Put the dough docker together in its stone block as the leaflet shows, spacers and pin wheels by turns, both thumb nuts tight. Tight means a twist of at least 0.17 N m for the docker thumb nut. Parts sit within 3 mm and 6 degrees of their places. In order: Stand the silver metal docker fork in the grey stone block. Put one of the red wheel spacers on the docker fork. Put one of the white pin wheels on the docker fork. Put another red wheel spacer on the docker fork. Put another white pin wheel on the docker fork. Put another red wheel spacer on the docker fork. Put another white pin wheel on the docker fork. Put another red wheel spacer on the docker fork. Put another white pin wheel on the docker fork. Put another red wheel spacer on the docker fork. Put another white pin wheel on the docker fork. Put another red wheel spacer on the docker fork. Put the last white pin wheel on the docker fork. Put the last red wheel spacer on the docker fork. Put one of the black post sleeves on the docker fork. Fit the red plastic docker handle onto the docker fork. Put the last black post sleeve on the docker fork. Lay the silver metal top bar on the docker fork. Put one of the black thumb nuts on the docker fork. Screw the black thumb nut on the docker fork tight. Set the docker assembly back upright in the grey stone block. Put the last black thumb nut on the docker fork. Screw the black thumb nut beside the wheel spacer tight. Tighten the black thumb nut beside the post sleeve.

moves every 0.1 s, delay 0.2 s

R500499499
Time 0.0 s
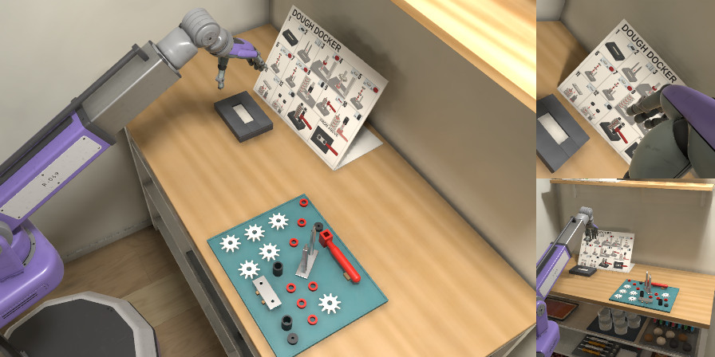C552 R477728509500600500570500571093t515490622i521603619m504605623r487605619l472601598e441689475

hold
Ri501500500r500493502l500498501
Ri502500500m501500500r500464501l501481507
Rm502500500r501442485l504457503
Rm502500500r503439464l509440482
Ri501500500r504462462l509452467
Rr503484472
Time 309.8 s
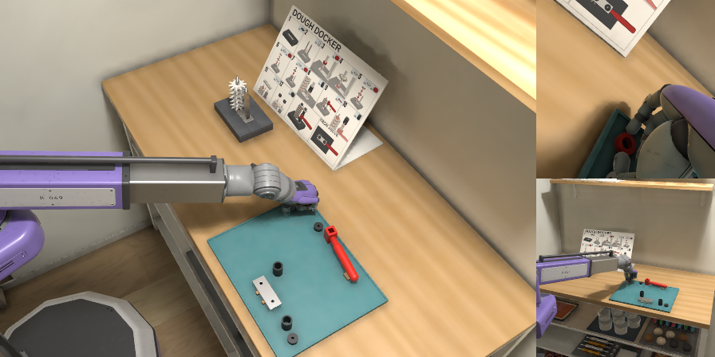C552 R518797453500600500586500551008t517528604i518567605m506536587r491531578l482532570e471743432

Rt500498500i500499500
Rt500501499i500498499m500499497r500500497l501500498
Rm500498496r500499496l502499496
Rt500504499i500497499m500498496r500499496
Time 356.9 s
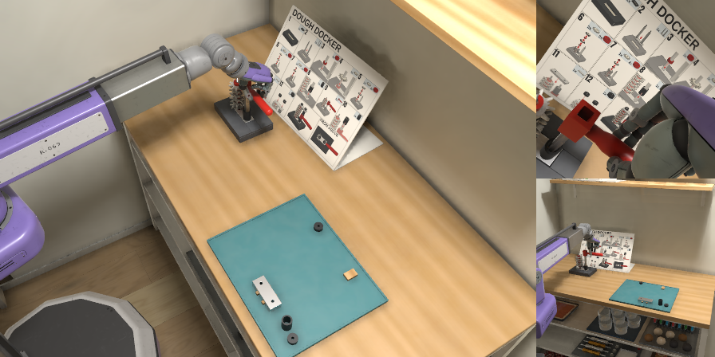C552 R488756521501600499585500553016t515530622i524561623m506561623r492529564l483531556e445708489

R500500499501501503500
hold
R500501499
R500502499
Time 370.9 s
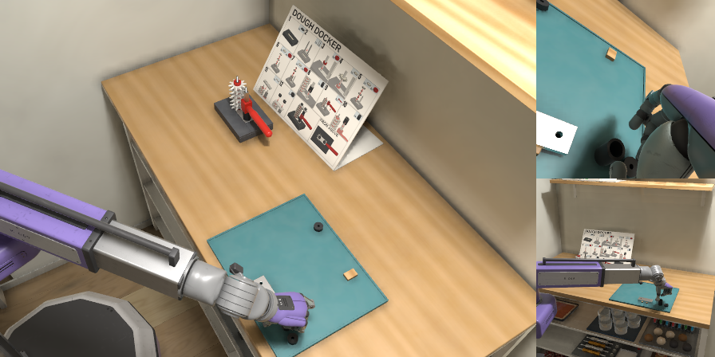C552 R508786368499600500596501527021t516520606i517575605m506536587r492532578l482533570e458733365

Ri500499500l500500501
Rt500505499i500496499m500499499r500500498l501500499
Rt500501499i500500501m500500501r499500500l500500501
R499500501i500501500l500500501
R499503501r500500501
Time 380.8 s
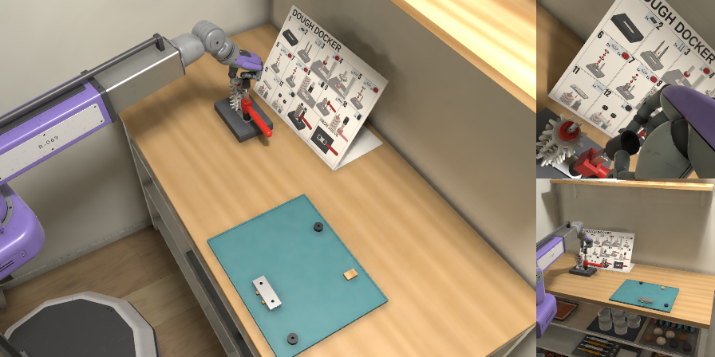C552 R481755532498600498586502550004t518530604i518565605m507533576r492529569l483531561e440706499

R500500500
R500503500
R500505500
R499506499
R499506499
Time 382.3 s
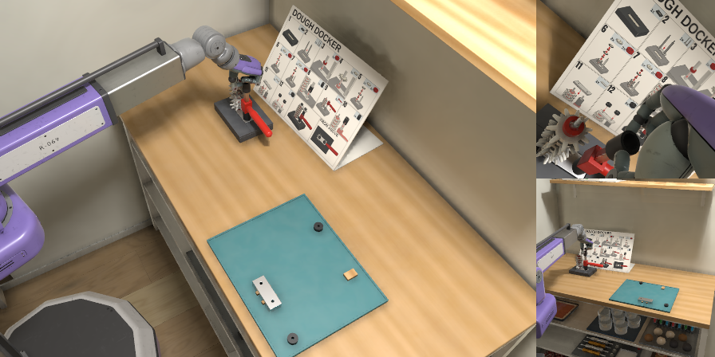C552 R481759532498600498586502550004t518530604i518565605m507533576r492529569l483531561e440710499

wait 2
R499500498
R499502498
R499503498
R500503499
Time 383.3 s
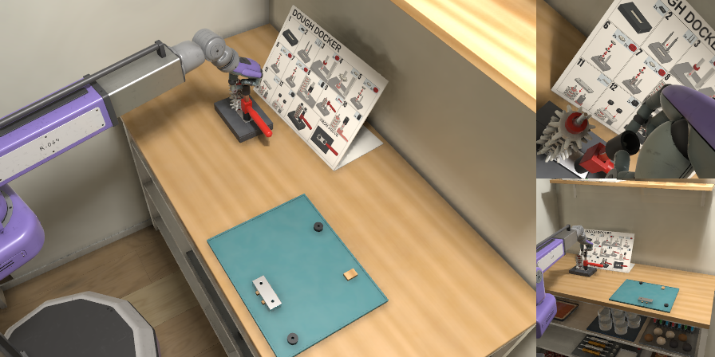C552 R481762532498600498586502550004t518530604i518565605m507533576r492529569l483531561e440712499

hold
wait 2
R500501499
R499503499
R499504499
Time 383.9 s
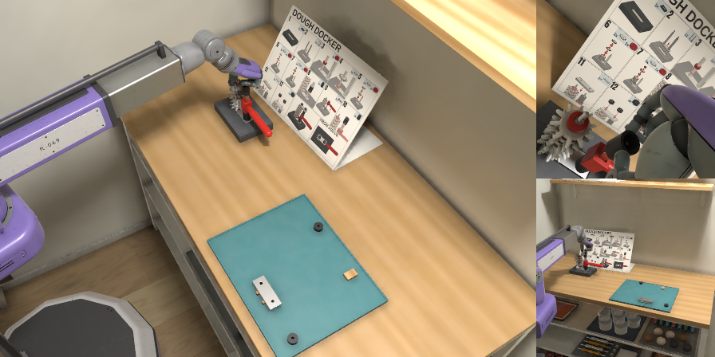C552 R481762532498600498586502550004t518530604i518565605m507533576r492529569l483531561e440712499

R499504499
R500504499
R500503499
R500502499
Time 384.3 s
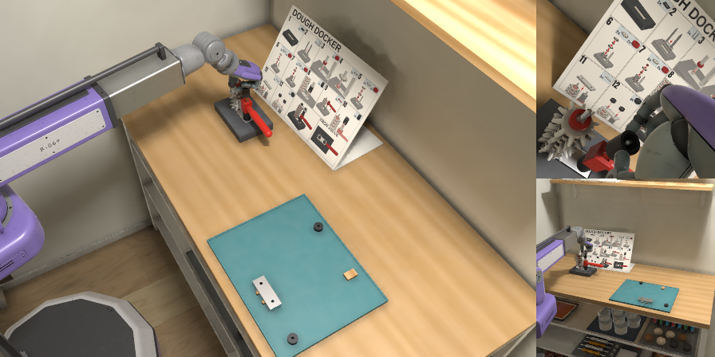C552 R480764532498600498586502550004t518530604i518564605m507533576r492529569l483531561e439714499

hold
hold
hold
Ri500498499r500500499
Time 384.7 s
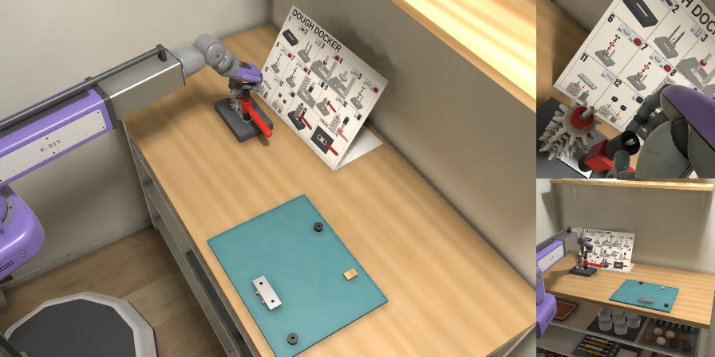C552 R481765532498600498586502550004t518530604i518564605m507533576r492529569l483531561e440715499

Rt500500499i500501500r500500501l500500501
Rt500499500r499500500l499500500
Rr500500499l500500499
Rt500498500i500501500r500500499l501500500
Rt500498500l501500500
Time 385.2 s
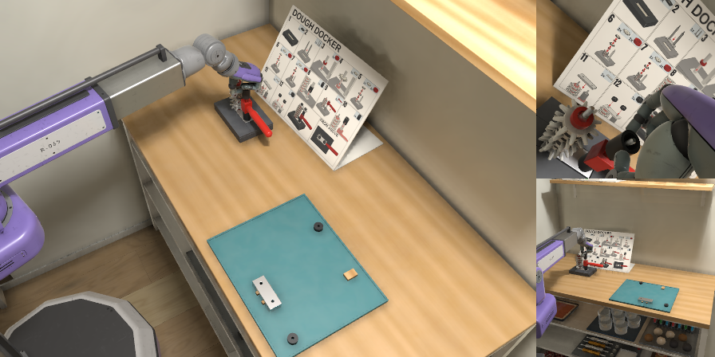C552 R481765532498600498586502550005t518529604i518566605m507533576r492529569l482531561e440715499

Rt499494501i499505500m500500501r500500501l500500501
Rt499494501i499507500m500501505r500501503l499501504
Rt499496500m500502508r500500505l500501505
Rm500503508r499500505l500501505
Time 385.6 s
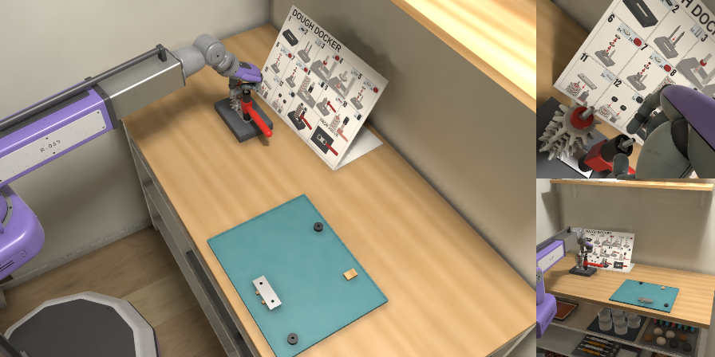C552 R481765532498600498586502550011t517525605i518569605m507533576r492529569l483531561e440715499

Rm499502506r499500504l500501504
hold
Rm500501502r500501502l500501502
Rl500501502
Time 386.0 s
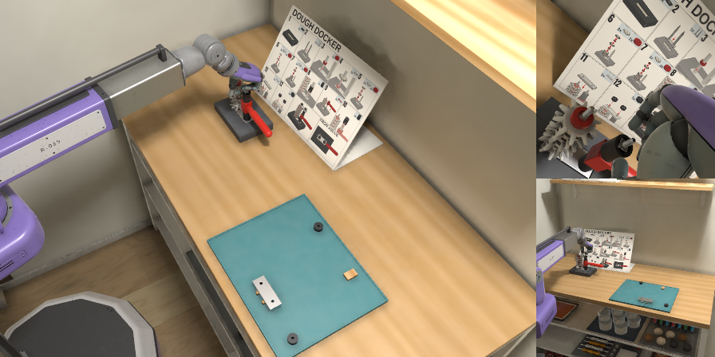C552 R481765532498600498586502550017t517522604i517574605m506536586r491530576l482532567e440715499

Rr500501502
Rr500501501
Rl500500501
R499497499l500500502
R500491499
R500483498
R501479496
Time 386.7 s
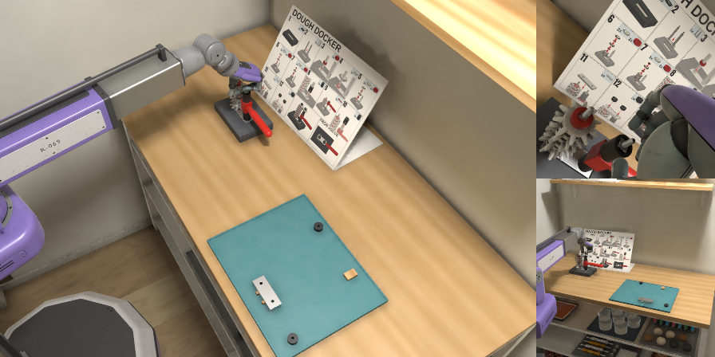C552 R480765532498600498586502550018t517522604i517574605m507536587r491531578l482533570e440715499

R501480491500501500500
R502486479500505500500
R503492466500508500500
R504496457500510500500
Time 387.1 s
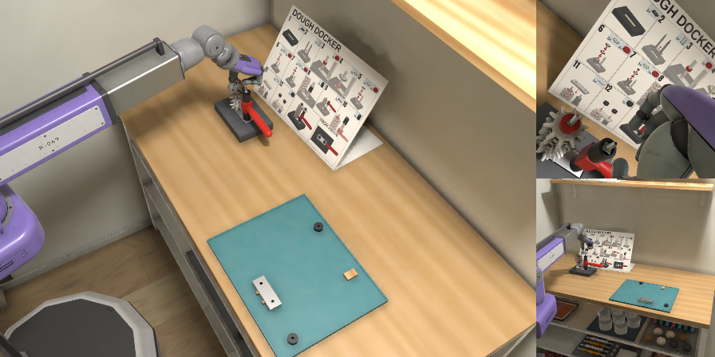C552 R481757530498600498587502549018t517522604i517574605m507536587r491531578l482533570e440709498

R504497454500511500500
R504500453500513500500
R504503454500514500500
R504505454499514500500
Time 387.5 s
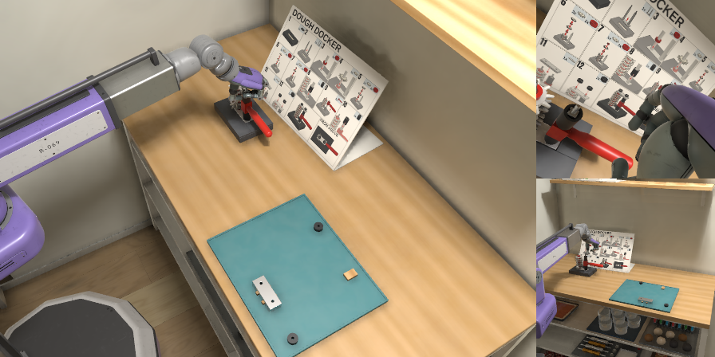C552 R483756513498600499593502536018t517522604i517574605m507536587r491531578l482533570e439707487

R504507452499515500500
R504508452499516500500
R504508452499516499500
R503508454499516499500
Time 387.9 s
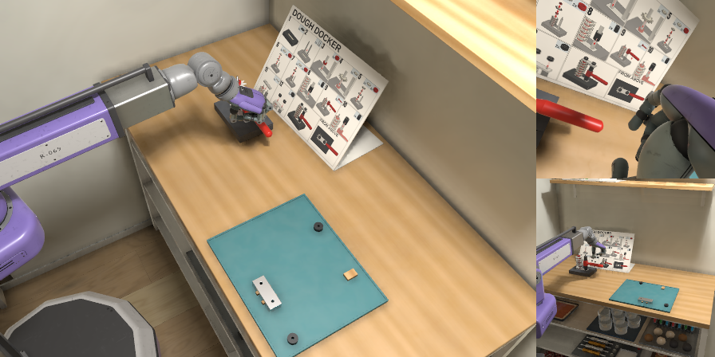C552 R485758494498600500599502516018t517522604i517574605m507536587r491531578l482533570e438709475

R503507454500516500500
R504507453500516500500
R504507453499516500500
R504508454499516500500
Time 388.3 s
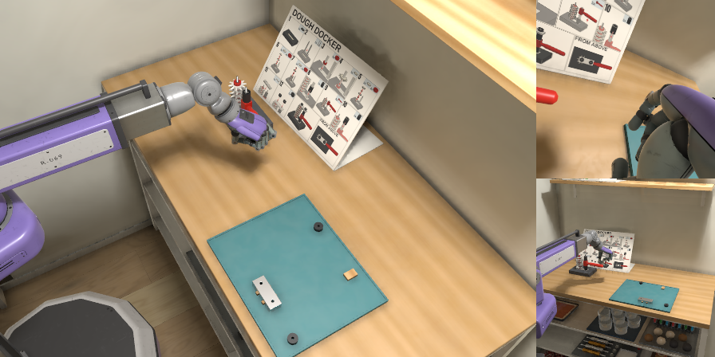C552 R487762475498600500600502494018t517522604i517574605m507536587r491531578l482533570e437712463

R504509455499516500500
R504508455499516500500
R504507455499516500500
R503507453499516499500
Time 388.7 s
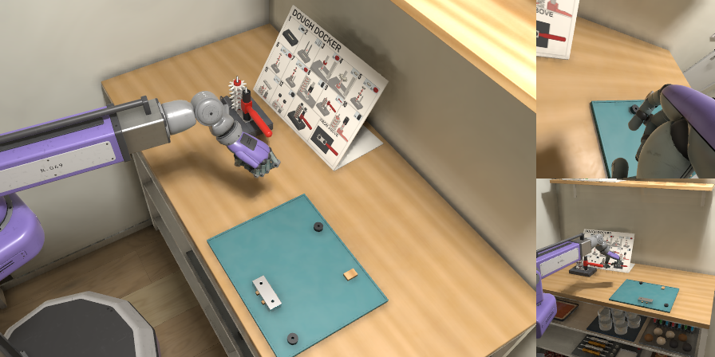C552 R489765457498600500596502472018t517522604i517574605m507536587r491531578l482533570e438715453

R503508453499516499500
R502508453499516500500
R503508454499516500500
R503508454499516500500
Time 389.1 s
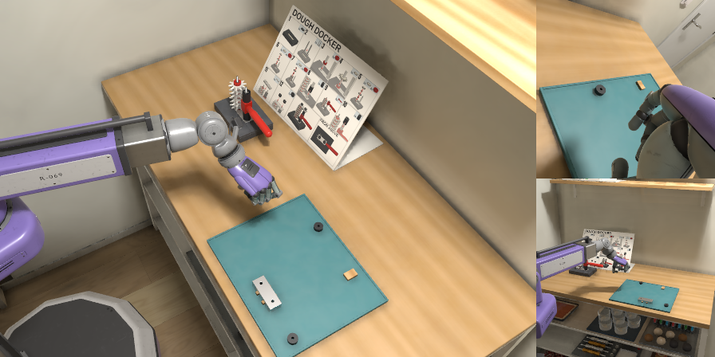C552 R491769438499600500587501451018t517522604i517574605m507536587r491531578l482533570e440718443

R503509455499516500500
R503509456499516500500
R504509456500516500500
R504508454500516499500
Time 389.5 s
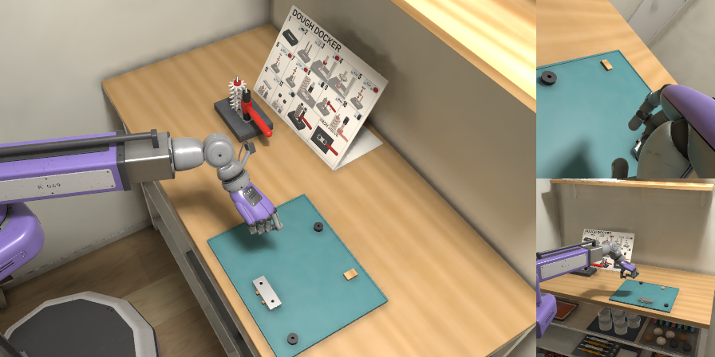C552 R492772419499600500574501433018t517522604i517574605m507536587r491531578l482533570e444720432

R503507455499516499500
R503507460499514500500
R504508466499510500500
R502509472499506500500
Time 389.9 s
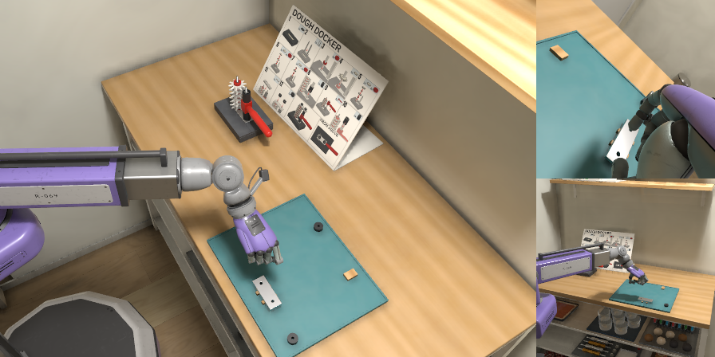C552 R494776401500600501557501418018t517522604i517574605m507536587r491531578l482533570e450724421

R501510477
R500509482
R501508485
R500505492
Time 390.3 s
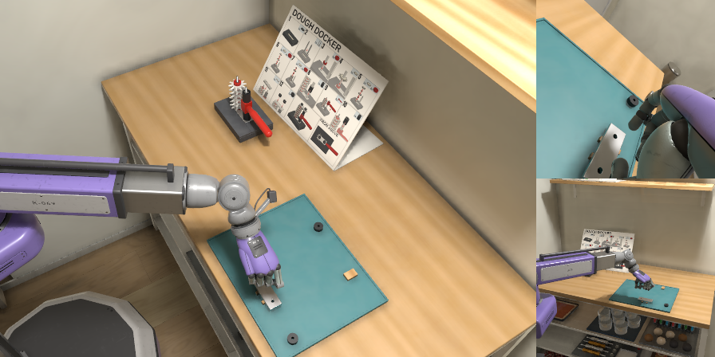C552 R496780390500600500551501414018t517522604i517574605m507536587r491531578l482533570e453727413

R500502497
hold
hold
hold
hold
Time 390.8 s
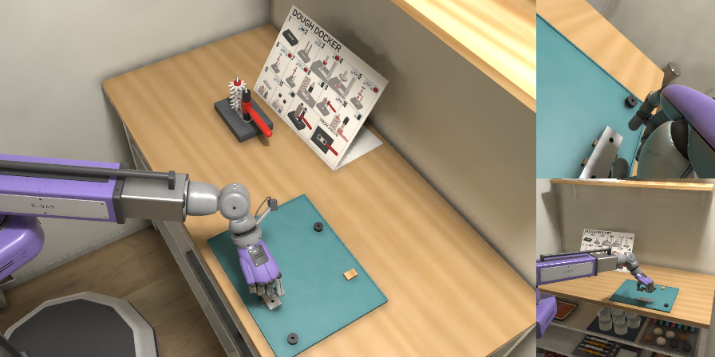C552 R496782387500600500551500414018t517522604i517574605m507536587r491531578l482533570e454729410

hold
R499499501
hold
hold
R500500501
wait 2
Rt500499501i500501502m500500501
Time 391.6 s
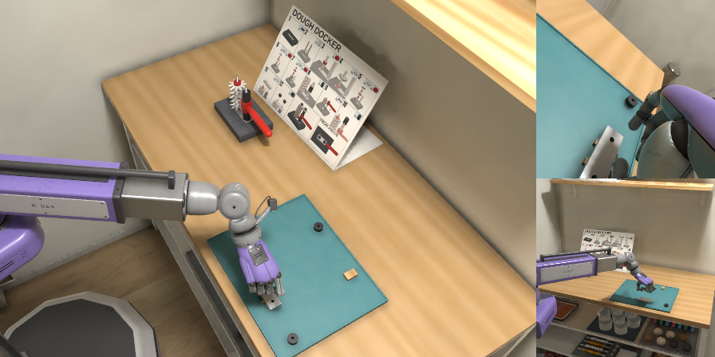C552 R496782388500600500551500414018t517522604i517574605m507536587r491531578l482533570e453729410

Rt501495507i500508509m499506511
Rt503485514i502519514m498522527
Rt500475515i503522511m499552534
Rt497474510i506520504m501560524
Rt498484504i505511500m502544509
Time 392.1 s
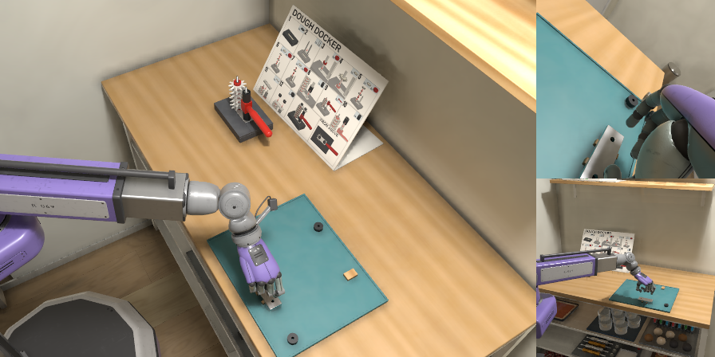C552 R496782388500600500551500414041t519512615i518588618m505549607r491531578l482533570e454729410

Rt500492501i504506500m501523500
Rt500497500
Rt499498500
R499501500
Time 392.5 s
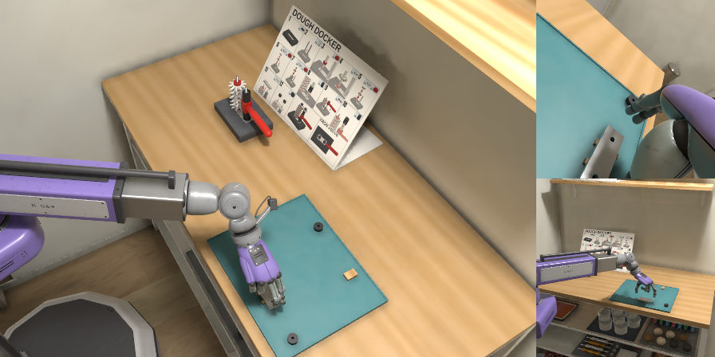C552 R496782388500600500551500414093t517491622i524603619m506603623r491531578l482533570e454729410

R500506499t499500500
R500509499
R500510500
R499509500
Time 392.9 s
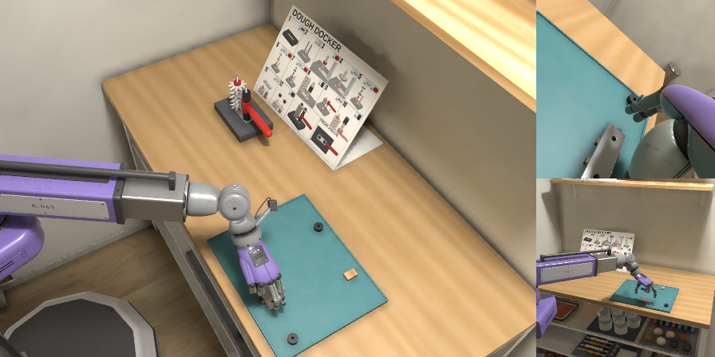C552 R496784387500600500551500414093t515490622i524604619m506605623r491531578l482533570e454730410

R499509500500499500500
R499509500
R500509500
R500509500
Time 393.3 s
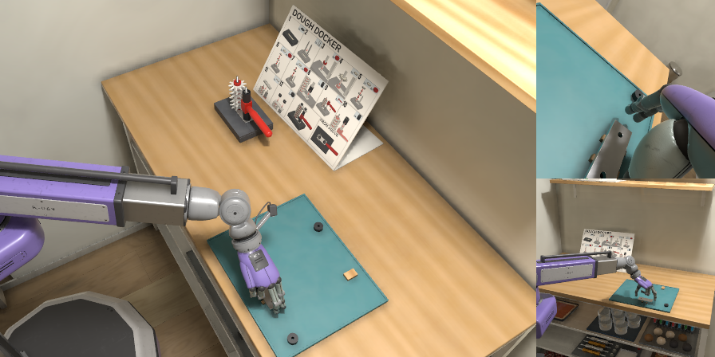C552 R496788387500600500552500414093t515490622i524604619m506605623r491531578l482533570e454733410

R499509500
R499506500
hold
R500500500
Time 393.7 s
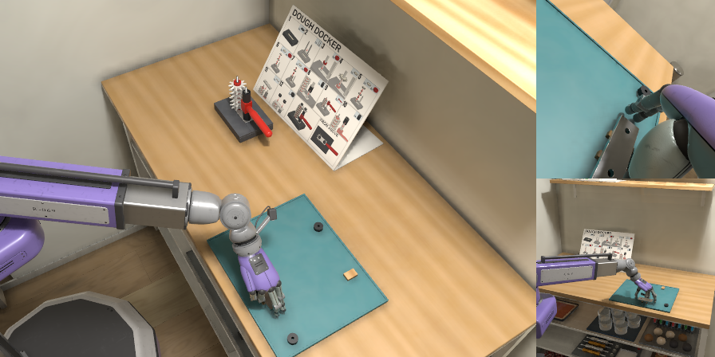C552 R496792387500600500552500414093t515490622i524604619m506605623r491531578l482533570e454737410

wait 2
Rt500502500i500498501m500498500
Rt500505500i500496502m500495500
R499499500
Rt500504500i500496502m500496500
Rt500504500i500495502m500496500
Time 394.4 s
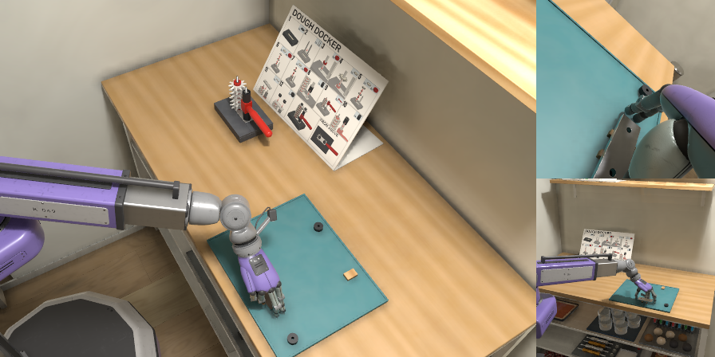C552 R496792387500600500552500414093t515492622i524602620m506603623r491531578l482533570e454737410

Rt500504500m500496500
Rt500504500i500495501m500496500
Rt500499500i499500500m500496500
Rm500496500
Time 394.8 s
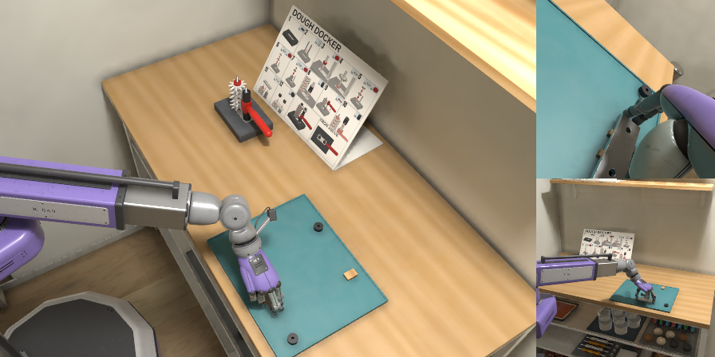C552 R496792387500600500552500414085t515497622i524597621m506598623r491531578l482533570e454737410

Rt500501500i500502500m500501500
Rt500508501i500499500m500499500r500500499l501500500
Rt500515501i500496501m500496500r500499496l501499497
Rt500517501i500493502m500491500l501499496
Rr500499496l502499496
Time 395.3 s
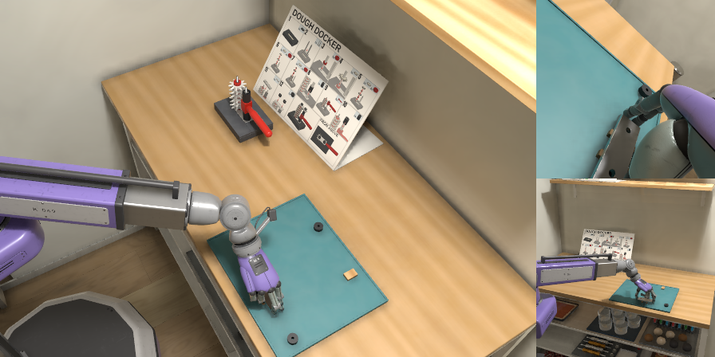C552 R496792387500600500552500414084t515497622i524597621m506596623r491531578l482533570e454737410

Ri499492502m500490500r500499496l502499496
Rr500499496l501500496
Rm500491500r500499496l501499496
Ri500494501r500499496l501499496
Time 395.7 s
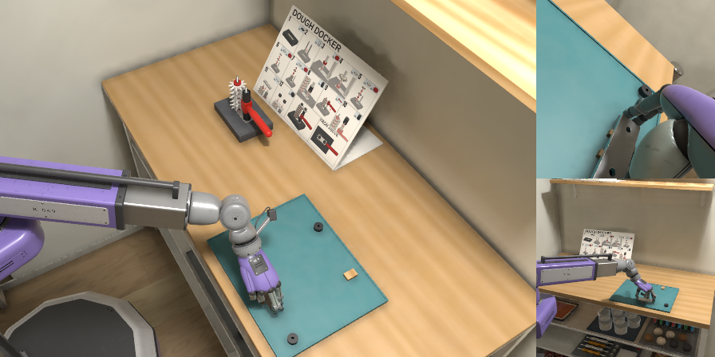C552 R496792387500600500552500414082t515499623i524596621m506596623r492530574l483531565e454737410

Rr500499496l500500496
hold
Rr500499496
Rr500500496l500500498
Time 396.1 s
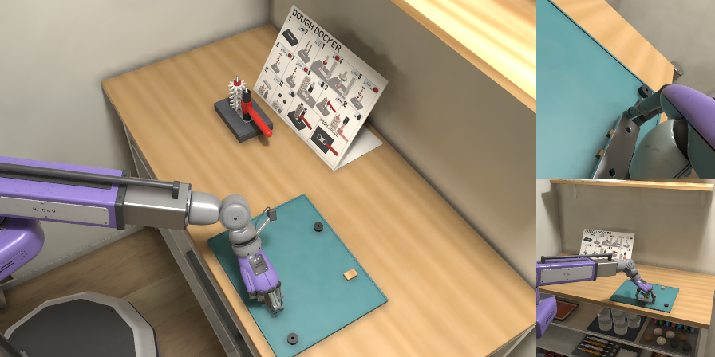C552 R496792387500600500552500414081t515499623i524596621m506595623r492529569l484531559e454737410

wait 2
R500496501r500500497
R499492501
R499490501
R499490500
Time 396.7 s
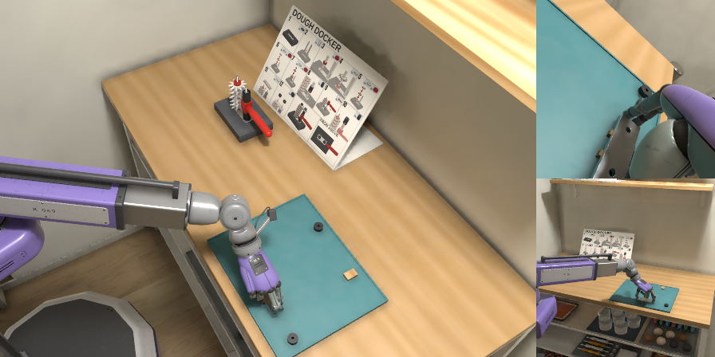C552 R496791387500600500552500414081t515499623i524596621m506595623r492528565l483531556e454737410

R500490500
R500491500
R500494500
R499497500
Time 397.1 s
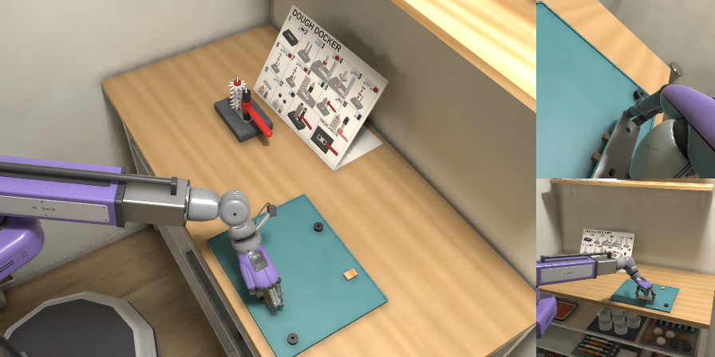C552 R496788388500600500552500414081t515499623i524596621m506595623r492528564l483531556e453734410

hold
hold
hold
R499495504
R499490508
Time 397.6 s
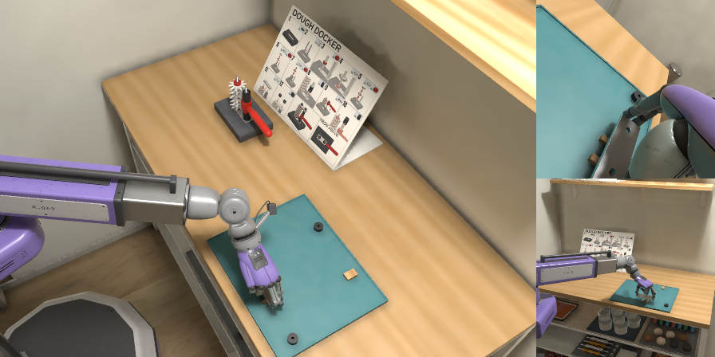C552 R496786388500600500552500414081t515499623i524596621m506595623r492528564l483531556e453733410

R498487513
R497487517
R496488523
R494490527
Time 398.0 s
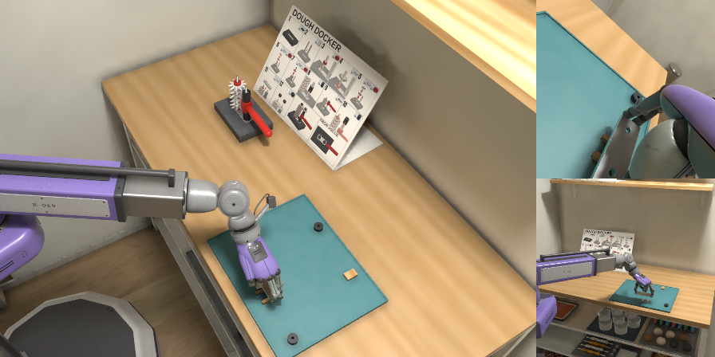C552 R495783391500600500552500414081t515499623i524596621m506595623r492528564l483531556e453730412

R493491532
R492490535
R493490537
R493491538
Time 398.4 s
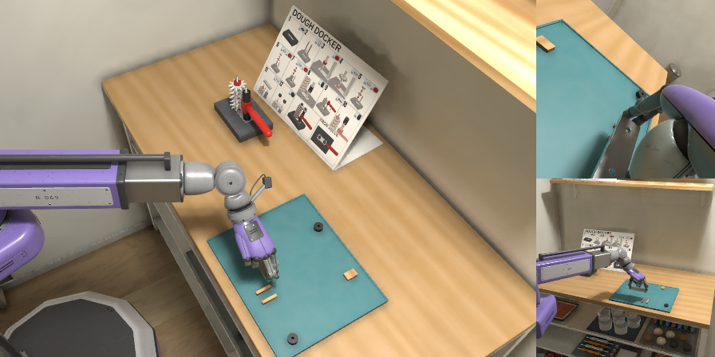C552 R493779403500600500552500414081t515499623i524596621m506595623r492528564l483531556e451727421

R494491537
R493491537
R492491537
R492491536501500500500
